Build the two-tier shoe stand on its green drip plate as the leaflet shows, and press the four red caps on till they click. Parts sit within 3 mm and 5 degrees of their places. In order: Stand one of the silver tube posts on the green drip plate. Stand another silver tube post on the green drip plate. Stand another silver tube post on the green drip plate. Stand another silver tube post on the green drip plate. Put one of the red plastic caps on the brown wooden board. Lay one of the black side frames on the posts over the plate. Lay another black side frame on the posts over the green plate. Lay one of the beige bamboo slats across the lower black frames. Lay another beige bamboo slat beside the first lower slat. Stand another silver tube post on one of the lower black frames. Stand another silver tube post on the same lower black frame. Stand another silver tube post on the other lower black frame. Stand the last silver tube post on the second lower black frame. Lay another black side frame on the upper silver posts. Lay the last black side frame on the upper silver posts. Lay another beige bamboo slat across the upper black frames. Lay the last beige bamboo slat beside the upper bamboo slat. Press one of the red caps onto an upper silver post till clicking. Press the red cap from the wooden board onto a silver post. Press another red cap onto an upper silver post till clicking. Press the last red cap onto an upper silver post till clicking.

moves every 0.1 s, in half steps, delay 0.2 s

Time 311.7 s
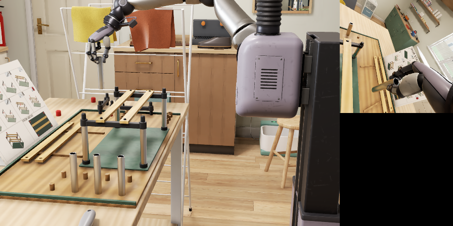C516 R443564642500600500410500457011t513526604i521549606m505551605r492535547e536512648

R532496636
R531498626
R524508597
R518522565
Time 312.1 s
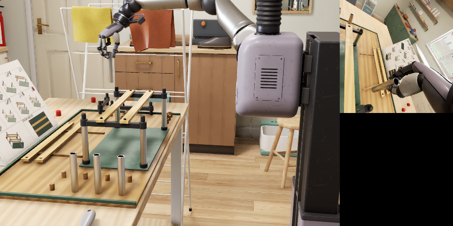C516 R447564663500600500410500457011t513526604i521549606m505551605r492535547e538518653

R510522532
hold
hold
hold
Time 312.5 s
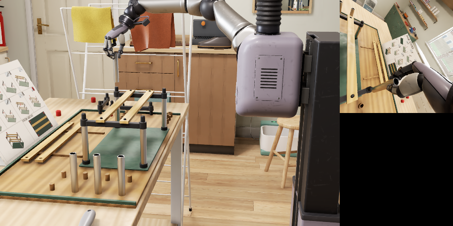C516 R450567675500600500410500457011t513526604i521549606m505551605r492535547e537523656

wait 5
R500496494
hold
R500498494
hold
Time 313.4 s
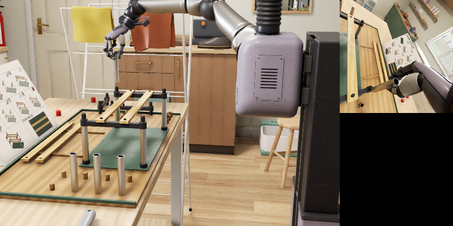C516 R450567675500600500410500457011t513526604i521549606m505551605r492535547e537523656

hold
hold
R503504497496500501500
R503510497493500504500
R503514497493500504500t501512497i498491497r499501500
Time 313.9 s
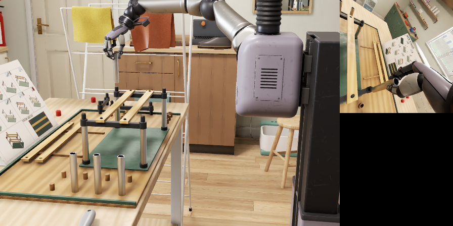C516 R450567674500600500410500457011t513526604i521549606m505551605r492535547e537523656

R503512497
R501510499
R501512499
R500516497
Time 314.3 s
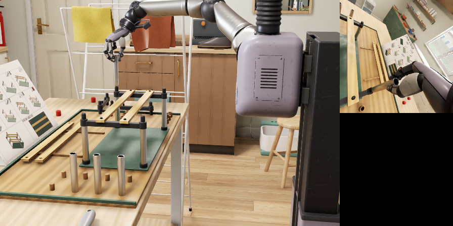C516 R450570674498600497410497457011t512526605i521548606m505551605r491536547e538524657

R502522496
R502524496
R503524497
R501516499
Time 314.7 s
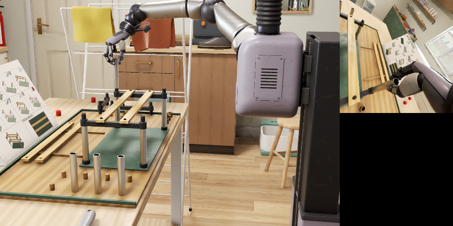C516 R450573674498600497410497457011t512526605i521548606m505551605r491536547e538525657

hold
hold
hold
hold
hold
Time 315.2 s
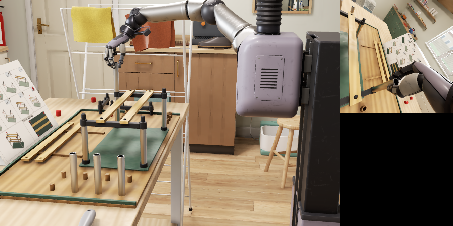C516 R450576674498600497410497457011t512526605i521548606m505551605r491536547e538526658

hold
Re501508504
Re504520510
Re506530516
Re508534517
Re506534516
Re505534514
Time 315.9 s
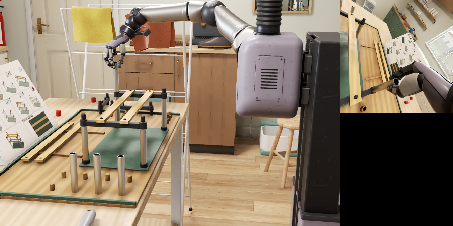C516 R450576674498600497410497457011t512526605i521548606m505551605r491536547e539529659

Re502530511
Rt502507498i499495498m500498499
Rt500501500i500499500m500499500e500516506
R500498497t500499500i500501500m500501500
